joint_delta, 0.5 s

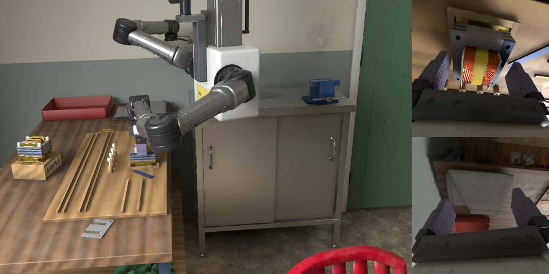R joints 115 29 69 119 67 86 29, 48 -623 283, 0 0 -100, 0 100 0, 94. L joints 77 30 -89 125 77 -92 79, 376 65 78, 0 0 -100, 27 96 0, 94. Torso joints 305. Base. Camera 682 1652 703, -32 -88 -35, -94 35 -2

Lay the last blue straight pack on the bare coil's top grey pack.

L523493523507536481512500 B500500500
